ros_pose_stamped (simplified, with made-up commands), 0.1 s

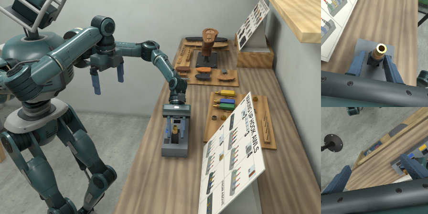R 416 2 1114, 0 0 -100, 0 100 0, 110. L 607 142 889, 34 -63 -70, -88 -47 0, 42. Base. Camera 1125 -706 1565, -50 72 -48, 83 56 -2
right_pose: {position: {x: 0.4164, y: 0.0023, z: 1.1141}, orientation: {x: -0.001, y: -1.000, z: 0.000, w: 0.000}}
right_gripper: {position: 0.1100}
left_pose: {position: {x: 0.6075, y: 0.1420, z: 0.8886}, orientation: {x: 0.791, y: -0.474, z: 0.332, w: 0.199}}
left_gripper: {position: 0.0419}
base: {forward: 0.0000, left: 0.0000, turn_left: 0.000}

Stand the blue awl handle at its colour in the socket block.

left_pose: {position: {x: 0.6058, y: 0.1447, z: 0.8916}, orientation: {x: 0.791, y: -0.474, z: 0.332, w: 0.199}}
